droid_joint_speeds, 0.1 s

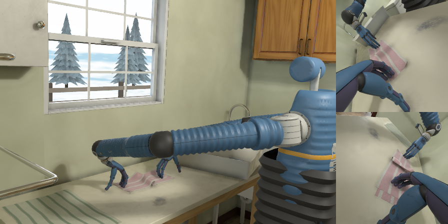R joints 76 16 -91 84 83 -51 -12, 718 162 21, -2 -6 -100, 21 98 -7, 116, tips 15 -27 139, 23 111 142, 6 111 142, -11 111 137. L joints 80 55 -96 64 125 -76 -96, 774 546 20, 0 7 -100, 11 99 7, 86, tips 15 8 142, 23 -92 142, 6 -92 142, -10 -92 138. Torso joints 452. Camera -521 1585 703, 66 -73 -16, -73 -68 5

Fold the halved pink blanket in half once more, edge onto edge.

[0.00, 0.02, 0.00, 0.02, 0.00, 0.00, 0.00, 0.00, 0.000, 0.000, 0.000, 0.000, 0.000, 0.000, 0.000, 0.000, 0.000, 0.000, 0.000, 0.000, -0.03, 0.06, 0.03, 0.01, 0.01, 0.04, 0.05, 0.27, 0.000, 0.000, 0.000, 0.000, 0.000, 0.000, -0.001, 0.009, 0.008, 0.000, 0.000, 0.000, 0.000]
